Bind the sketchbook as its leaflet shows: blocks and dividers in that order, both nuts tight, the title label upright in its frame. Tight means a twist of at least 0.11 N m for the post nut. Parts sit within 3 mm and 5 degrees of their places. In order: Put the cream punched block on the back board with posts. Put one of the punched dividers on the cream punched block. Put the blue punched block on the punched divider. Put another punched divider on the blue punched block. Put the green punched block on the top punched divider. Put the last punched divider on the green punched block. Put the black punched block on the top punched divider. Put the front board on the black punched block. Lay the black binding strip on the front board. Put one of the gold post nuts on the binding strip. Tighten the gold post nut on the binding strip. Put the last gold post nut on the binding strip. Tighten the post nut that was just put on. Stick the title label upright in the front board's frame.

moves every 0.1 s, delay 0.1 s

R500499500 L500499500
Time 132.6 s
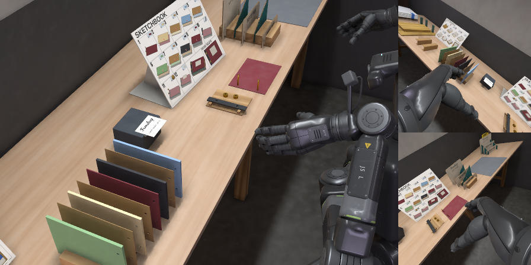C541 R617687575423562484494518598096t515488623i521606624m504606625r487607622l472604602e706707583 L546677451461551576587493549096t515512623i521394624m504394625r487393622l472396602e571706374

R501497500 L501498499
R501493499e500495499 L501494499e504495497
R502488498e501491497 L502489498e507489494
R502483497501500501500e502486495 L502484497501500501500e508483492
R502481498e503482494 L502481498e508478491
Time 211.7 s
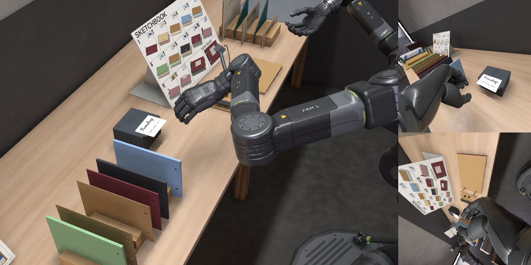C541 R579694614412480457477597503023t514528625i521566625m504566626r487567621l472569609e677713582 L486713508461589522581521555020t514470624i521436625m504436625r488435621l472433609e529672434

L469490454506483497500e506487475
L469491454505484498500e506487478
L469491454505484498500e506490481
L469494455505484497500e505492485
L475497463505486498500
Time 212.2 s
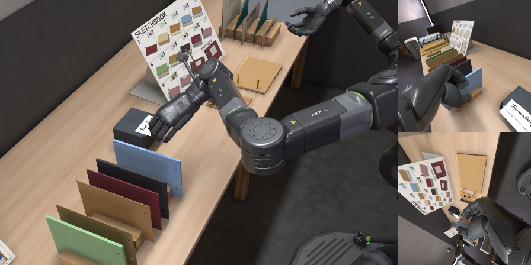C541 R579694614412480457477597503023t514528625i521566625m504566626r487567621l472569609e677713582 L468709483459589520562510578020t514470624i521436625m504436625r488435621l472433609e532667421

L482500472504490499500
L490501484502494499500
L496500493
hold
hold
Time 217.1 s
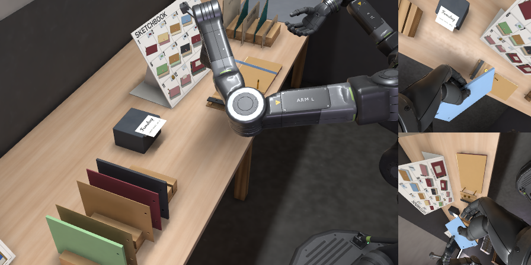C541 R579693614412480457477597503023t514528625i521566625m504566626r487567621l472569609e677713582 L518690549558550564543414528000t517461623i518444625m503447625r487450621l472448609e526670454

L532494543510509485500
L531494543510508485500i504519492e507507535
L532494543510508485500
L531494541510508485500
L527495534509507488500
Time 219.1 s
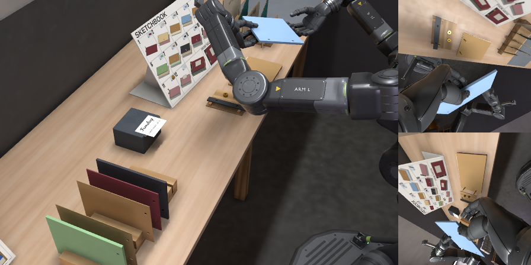C541 R579693614412480457477597503023t514528625i521566625m504566626r487567621l472569609e677713582 L542684581584506555509400497002t514461623i522443625m504446625r487448622l472448609e534678484

R496499498501500502500 Li498517493
R486499495502500506500
R480498493502499508500 Li497515494
R481497492501499506500 L500499499
R483495492i500499500m500499500r500499500l500499500
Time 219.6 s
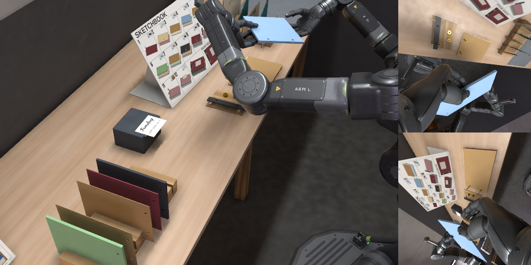C541 R573693612414474456469595504023t514528625i521566625m504566626r487567621l472569609e674714580 L542684581584506555509400497002t514462624i521444625m505446625r487449621l472448609e534678484

R486494492 Li499516493r501504498
R490495493t501506500i500495500m500494500r500495500l500495500
R495499496l500495500
Ri500495500m500494499r500495500l500495500 Lt502472486i501517492
Rt500505500i500495500m500494499r500495500l501495500
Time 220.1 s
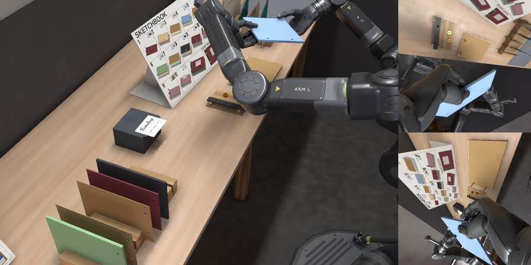C541 R567692609415473456468595504013t515533625i521561625m504561626r487562622l472564609e669713579 L542684581584506555509400497001t514462624i519444625m505446625r487449621l472448609e534678484

Rt500505500i500495500m500494500r500495500l501495500 Li500515493
Rt500505500i500495500m500495500r500495500l500495500 Li497511496
Ri500498500m500495500r500495500l500495500
Rt500507498i500496499m500499499r500494500l500494500
Rt502519492i499490496m500497498 Lt503471486i498513494
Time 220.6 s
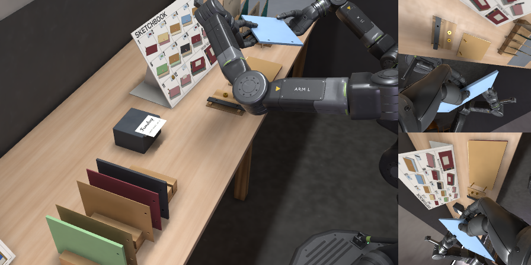C541 R567692609415473456468595504004t515536625i521557626m504554626r487554622l472556609e669713579 L542684581583506555509400497002t514462624i522445625m505446625r487448622l472448609e534678484

Rt503530485i499484493m501494496 L502499499t501485495i499507498m500505498r501503499
Rt503531485i499482492m501492496 Lt499500500i501500500m500501500r500501500
Ri498481491m501491495r501495498l500499500 Lt500501500i501499500m500499500r500499500l500499500
Ri497481492r501494497 Lt500500499i500498500m500498500r500498499l500498500
Ri499482492 Lt500500499i500497500m500497500r500497500l500497500
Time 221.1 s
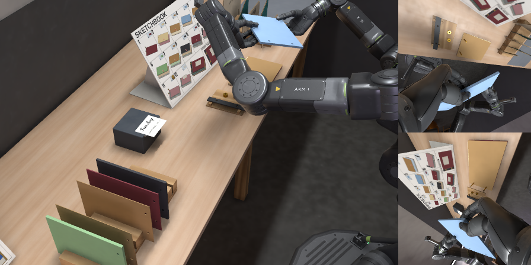C541 R567692609414473456468595504001t516540624i518556625m504554625r487551622l472552609e669713579 L542685581584506555509400497006t514465624i522444625m505445626r487446622l472447609e534678483

Rm500491496 Lt500502500i500497500m500497500r500497500l500496500
Lt501507500i500492500m500492499r500492500l500491500
Lt501506500i499492500r500492500
Li499495500r500493500l500493500
Lm499499500l500495500
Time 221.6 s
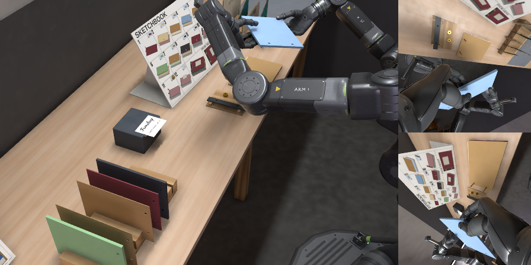C541 R567692609414473456468595505001t517539624i521556625m503553625r487550621l472552609e669713579 L542685581584506555509400497018t515470624i522436625m505437625r487438622l472438609e534678483

R503499500 L498498497m499499500r500498500l500495500
R506500502 L491498493l500497500
R509505507500503500500t500530485r501496498 L486498489t500502501i500499500m500498500r500498500l500498500
R509514513500506499500e506507495 L485498488m500499500
R510523519500510498500 L492500492500501502500l500499500
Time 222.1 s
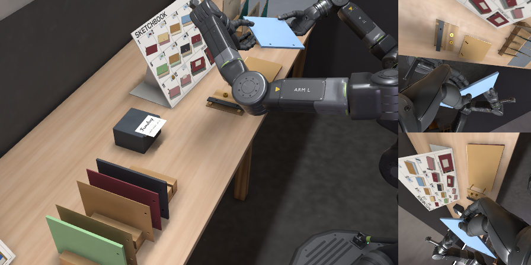C541 R569694611413474458469595506001t517539624i521556625m503553625r487550621l472552609e671714579 L538684579584506555509400497023t515472624i521434625m504434625r487434622l472432609e534678482

R511531525500514497500 L503505498499502504500
R513534530501517497500 L515513504497504507500
R514536531501518497500i499485493m501492496r501496498 L523520507496505511500
R514537531500518497500e508511488 L526523509496506513500
R513537530500517497500 L527524509496507513500
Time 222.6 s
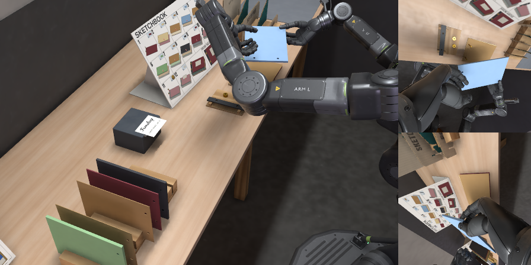C541 R574710625405479479476596514001t516538624i521555625m503553625r488551621l472552609e677720575 L541690579585516550518402499025t515473625i521434625m504434625r487433622l472431609e534678483

R512535529500517497500 L527524509496507513500
R512537530501518497500t500532485i499485494r500497499 L527525508496507514500
R510531526501516498500 L527524508496506514500
R508524519500512498500 L528524508496506514500
R505513512500507499500t500531484r501495498 L528525509496506513500
